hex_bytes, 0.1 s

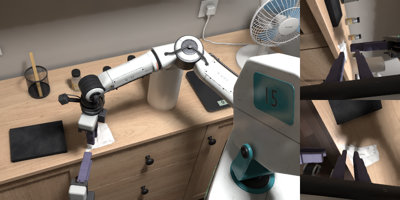R -103 1070 733, -2 100 3, 20 -2 98, 19. L -110 1078 652, 7 8 99, 1 -100 8, 30. Camera 1962, 7 76 65, 100 -9 0

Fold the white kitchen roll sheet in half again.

8207CC86E7FC7E4811E02800800800800800800C3E
